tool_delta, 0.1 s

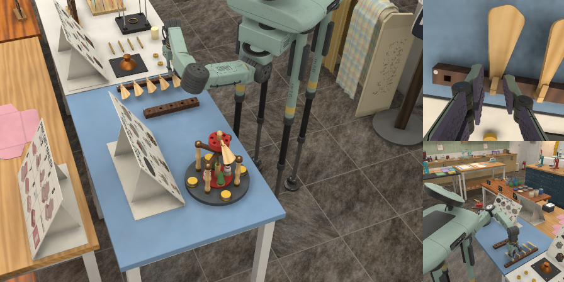R -147 1381 1887, -2 100 4, -84 0 -54, 23. Base. Camera 1430, 2 70 72, 100 -2 0

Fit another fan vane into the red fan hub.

R500500500500499500486 B500500500
